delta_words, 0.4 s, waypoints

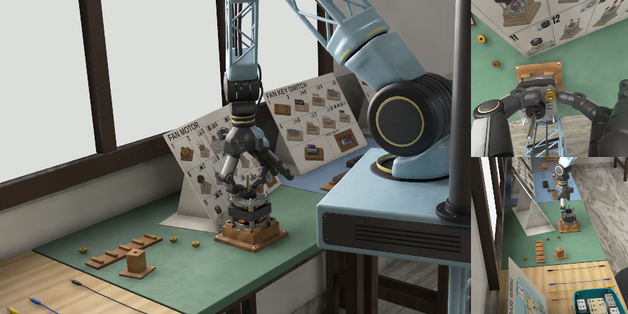R -1 605 1726, 1 100 0, 77 0 64, 27, tips 0 -26 158, 30 124 157, 0 24 160, -30 125 157. Base. Camera 1524, -2 29 96, 100 6 0

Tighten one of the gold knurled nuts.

R right 0 tipaway 0 close 7t500504500i500500500m500495500r500500500 B500500500
